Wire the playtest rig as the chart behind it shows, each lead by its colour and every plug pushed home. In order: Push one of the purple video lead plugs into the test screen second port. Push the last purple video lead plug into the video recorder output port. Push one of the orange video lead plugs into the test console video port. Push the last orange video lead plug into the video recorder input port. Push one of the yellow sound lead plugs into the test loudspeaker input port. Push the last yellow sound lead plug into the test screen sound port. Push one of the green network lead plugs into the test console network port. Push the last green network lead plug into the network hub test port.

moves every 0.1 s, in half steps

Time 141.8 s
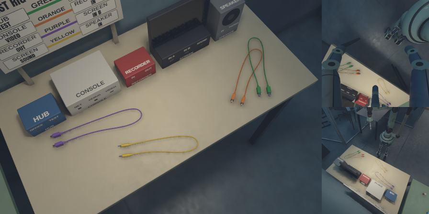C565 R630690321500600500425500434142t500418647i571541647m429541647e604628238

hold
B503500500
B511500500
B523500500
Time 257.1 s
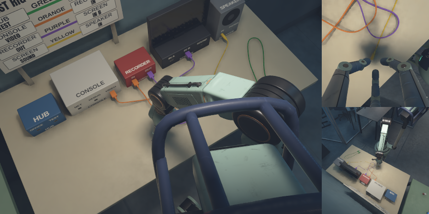C565 R493753352494600501553504415027t500478647i519511647m482511647e545630311

R488530488
R496518495
R497508499
hold
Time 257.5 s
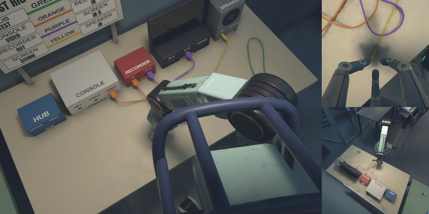C565 R492756351494600500554503416027t500478647i519511647m482511647e543631313

hold
hold
R500518500
R497536499
R496548500
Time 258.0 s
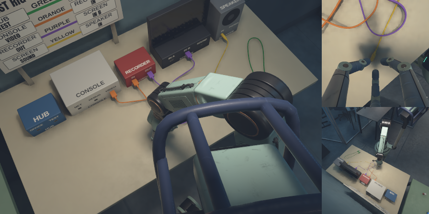C565 R492760351494600500554503416027t500478647i519511647m482511647e540632315

R496552500
R498546501
R500536500
R499526498
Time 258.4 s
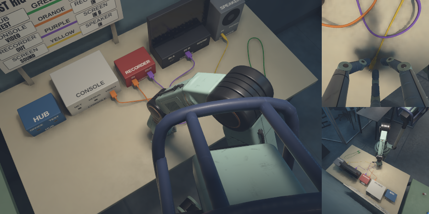C565 R491769351494600500554503416027t500478647i519511647m482511647e534636320

R497522499
R500514500
hold
Rt500505500i492495501m504497500
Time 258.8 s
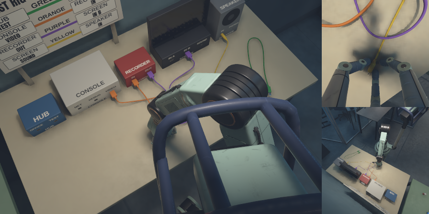C565 R491773351494600500554503416026t500478647i517510646m482511647e532637322

hold
Rt500505500i497498501m505497500
Rt500505500i498498501m505497500
Rt500501500m505497500
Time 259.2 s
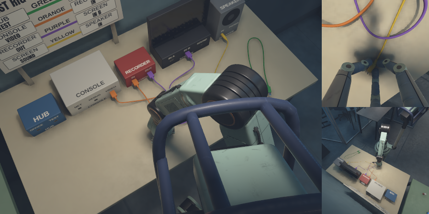C565 R491773351494600500554503416014t500484647i511506646m486508647e532637322

Rt500503498i496498498m504497497
Rt500506496i493496495m507495495
Rt500510495i490494494m509494494
R500502500i493494496m506495496
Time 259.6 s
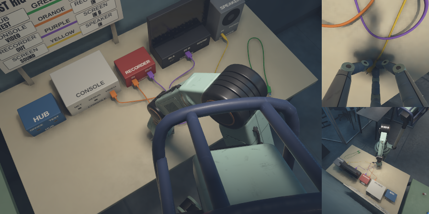C565 R491773351494600500554503416007t500485646i507505644m491507644e532637322

R501496497t500508497i495494497m503496498
R501488497i496494497m502496498
R500480500t500509496
R498474501
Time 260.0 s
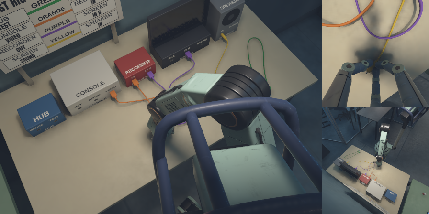C565 R491771351494600500554504416006t500485646i506505644m492506644e533636321

R500470500i496493497m502495499
R500476500
R500488500
hold
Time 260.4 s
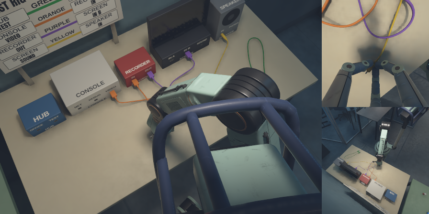C565 R491766351494600500554504416005t500485646i505505645m492506645e536634318

Rt500509496i497492497m502495498
hold
R506494493500502500500
R517486480500504500500
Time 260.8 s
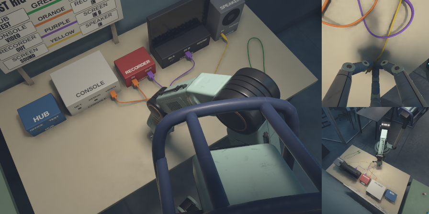C565 R491766351494600500553503415005t500485646i505504645m492506645e537634317

R538480466503512501500
R560478461503522501500
R582480478503530501500i498492496m501495498
R597486513504536500500
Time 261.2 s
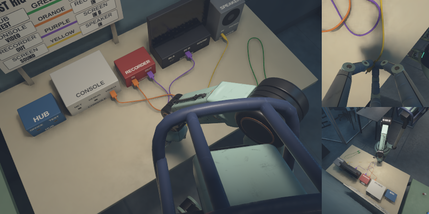C565 R504761344493600503540506409005t500485646i505504645m491505645e548629308

R602490545504540500500
R592490572504542500500
R583488586506544499500
R579488597506544499500
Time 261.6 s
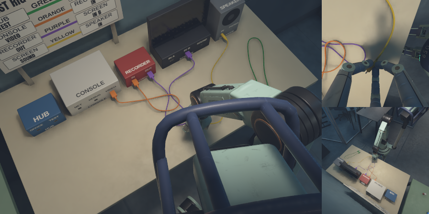C565 R524759358493599509510509401005t500485646i506504644m491505645e553628305

R572490602506544499500
R564494610507544501500
R554496612507546501500i498492497m500495499
R550498611506546499500
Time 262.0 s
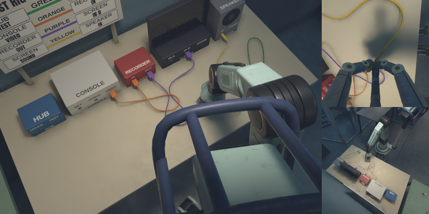C565 R537757380494599514477512404005t500485646i506504644m491505645e550630314

R546502613508546499500
R543506614509546501500
R534510616507546501500
R523514621507546501500
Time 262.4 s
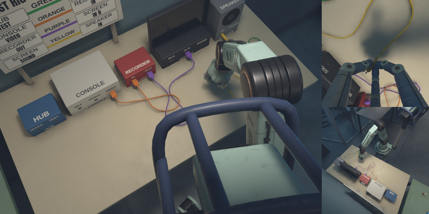C565 R546758405499598519445516418005t500485646i506504644m491505645e550636331

R507518619507544501500
R491520615506542499500
R481522602506534499500
R475522583506522499500
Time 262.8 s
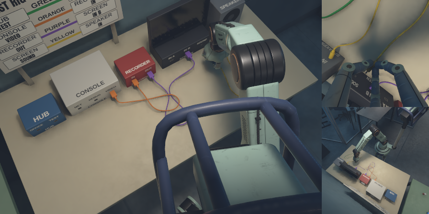C565 R546761427505598521425518437005t500485646i506504644m491505645e548646348

R474520561504512500500
R481514541
R488508523
R494504511
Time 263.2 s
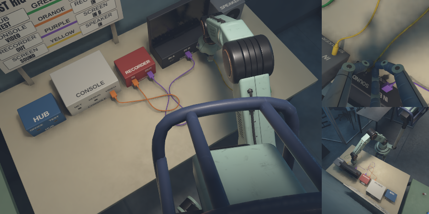C565 R541765439506597523420519443005t500485646i506504644m491505645e546653355

hold
hold
hold
R499504503
R496506506t500510495i499492497
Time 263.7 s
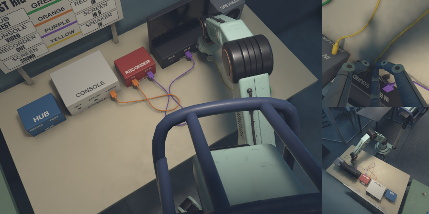C565 R541765439506597523420519443005t500485646i506504644m491505645e546653355

R495506509
R497502508
R498500505
hold
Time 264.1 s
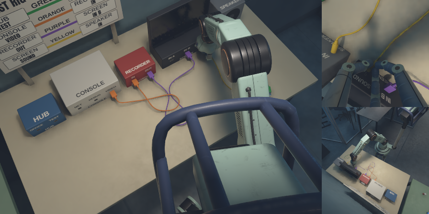C565 R540766441506597523420519443005t500486646i506504644m491505645e545654356

hold
hold
R498500501
R496500502498500501500
R496500502
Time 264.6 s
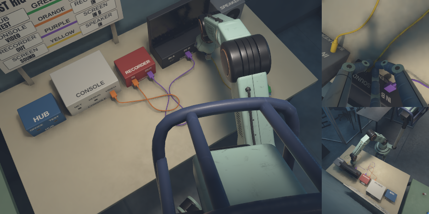C565 R540766441506597523420518443005t500486646i506504644m491505645e545655357

R497500503
R495500504
R496500506
hold
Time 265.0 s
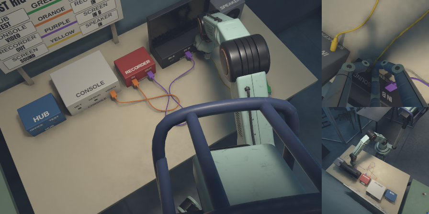C565 R539766442506597522420518443005t500486646i506504645m491505645e545655357

hold
hold
R500498500505498502500
R500496500508498503500
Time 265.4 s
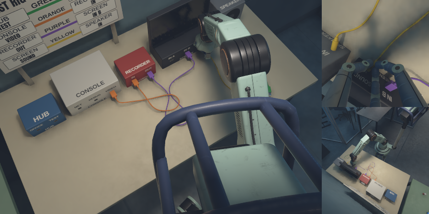C565 R539766442505597525420519443005t500486646i506504645m491505645e545655357

R498496501508498503500
R497496503506498504500
R496496506504500505500
R494498507503500503500
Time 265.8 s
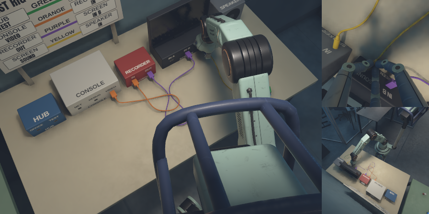C565 R538765443502596528420519443006t500487645i508504645m491505645e546654355

hold
Ri494492495
hold
hold
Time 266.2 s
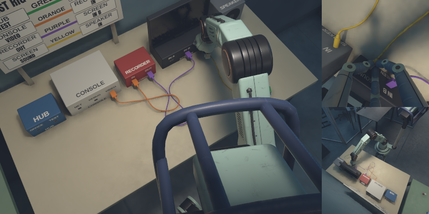C565 R538765443502596529420519443004t500489644i509504646m491505645e545653355

Rt500503498i496496497m501498499
R500500500t500499500i501500500m501500500
R502494499499496498500t500497500i502501500m498501500
R505490496496490495500t500495500i504502500m496503500
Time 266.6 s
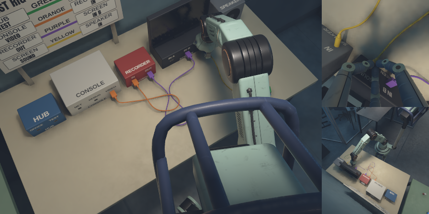C565 R538764443502596529422519441007t500487644i510505646m491505645e546653355

R508492492489476489500t500493501i509505500m492505500
R509496490482462484500t500494502i508505501m492505501
R511500489481458480500t500495502m494504502
R511502489483462481500t500497502i503503501
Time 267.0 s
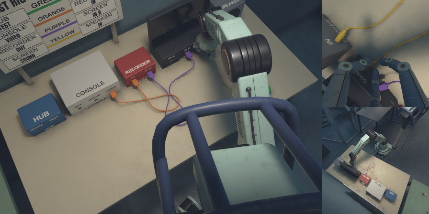C565 R541763440508598518443519420024t500480646i517509646m483510646e545654356

R508502494488472488500t500498501m498501501
R507502497492482492500i501501500
R504502498496492495500t500499500
hold
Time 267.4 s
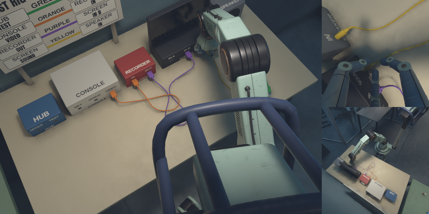C565 R542764440511598514453518413027t500479646i518511646m481511647e545656358

hold
hold
R501508502t500503499i497498499m504498499
R502514504501500502500t500510496i488493494m513493494
R502514504t500504500i496498500m504498500
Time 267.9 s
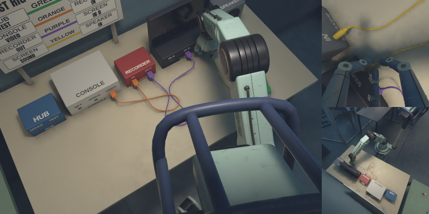C565 R542765440511598514453518413019t500482645i515509645m485509645e545657358

R502510504t500502501m502499501
Rt500500502i501500503m499500503
R499502503t500503501i499499502m502499501
R497498503i499499501m501499500
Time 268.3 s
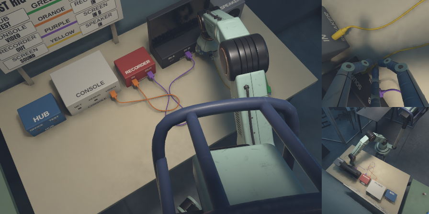C565 R542767441511598515453518413013t500485646i513508646m488507647e545657359

R494496507t500508497i490494495m510494495
R493498509t500501500i498499499m501499500
R493498509t500505497i490494495m507496496
R491498510t500502499i493496496m503497498
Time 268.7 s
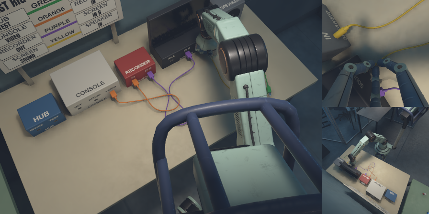C565 R541766442511598514453518413007t500490645i513507647m493506645e545658360

R490498513t500503499i491495496
R491498515i491495495m503495498
R491498515t500503499i490494495m504494497
R493500514t500501500i491495496m501495499
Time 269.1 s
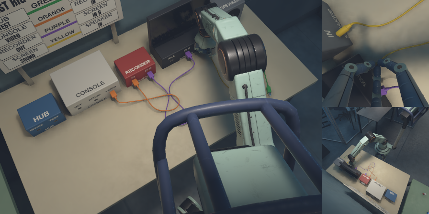C565 R540766443511598514453517413006t500491644i513508647m496508644e544659361

Rm500494499
Rt500501500i490494495
hold
Rt500499501i492495496m497494501
R493502509i493496497m496495501
R494502511t500498501m495495501
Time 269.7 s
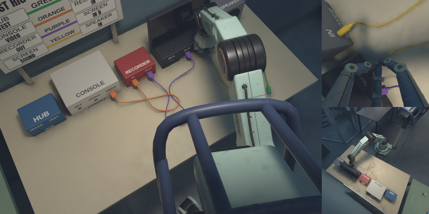C565 R540766443511598514453517413008t500491645i515509649m498510644e544660361

R494502511i493496497
R494502511
R494502511i493496497m493495502
Rt500499501
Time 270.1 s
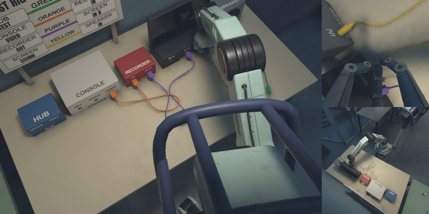C565 R540766444511598514453517413010t500490645i517510649m498511644e544660361

hold
hold
hold
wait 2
R495504509
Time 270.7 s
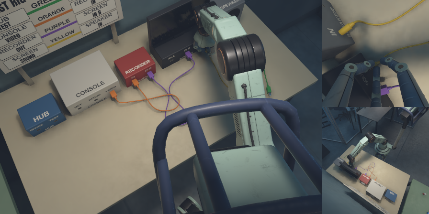C565 R539766444511598514453518413012t500489646i518511650m493508646e544660362

R493504509
R494502511
hold
hold
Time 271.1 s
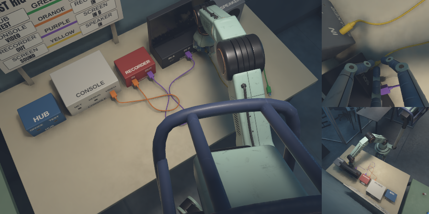C565 R539766445511598514453517413014t500489646i520512651m492508646e544661362

hold
R498502505t500499500i490494495m498498500
R499502503t500494501i494496496m494500501
R500502500t500490500i498499496m490502500
R501498497t500490500i499500496m489503500
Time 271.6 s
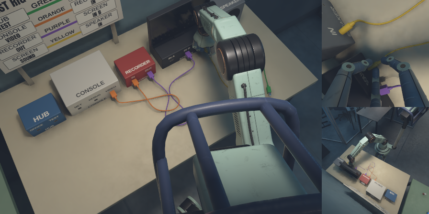C565 R539766445511598514453518413020t500484647i521512649m488508646e544660362

R502488495m492503500
R500478496
R499468494
R498458494
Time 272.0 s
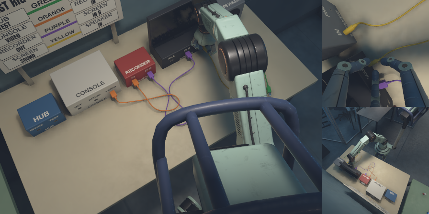C565 R539760443511598515453518413029t500478646i519511646m480511646e544658359

R498452494
R496452495
R497468497
hold
